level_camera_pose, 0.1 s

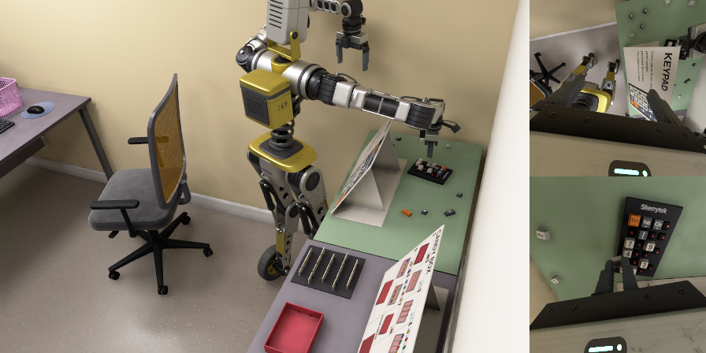R 521 1135 1516, 0 100 0, -31 0 -95, 15. L 236 775 1642, 0 100 0, 67 0 -75, 110. Base. Camera 1197, -8 61 79, 99 12 0
R630784629500600500469500405015 L559694661500600500567500425110 B500500500

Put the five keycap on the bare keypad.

R629784626499600500510500401012
